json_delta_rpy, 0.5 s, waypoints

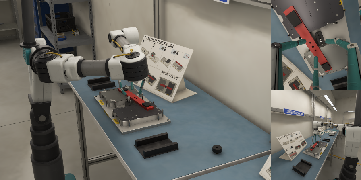R 459 -113 948, 0 0 -100, -61 79 0, 69, tips 0 -42 200, 35 20 200, -35 21 200. Base. Camera -158 -1678 1693, 34 85 -40, 92 -39 -3

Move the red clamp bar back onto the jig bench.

{"arm": {"position": {"x": 5.2, "y": 2.1, "z": 0.0}, "rotation": {"roll": 0.1, "pitch": 0.0, "yaw": 45.7}, "thumb": {"thumb_x": 0.0, "thumb_y": -0.2, "thumb_z": 0.0}, "index": {"index_x": 0.3, "index_y": 0.2, "index_z": 0.0}, "middle": {"middle_x": -0.3, "middle_y": 0.2, "middle_z": 0.0}}, "base": {"forward": 0.0, "left": 0.7, "turn_left": 0.0}}
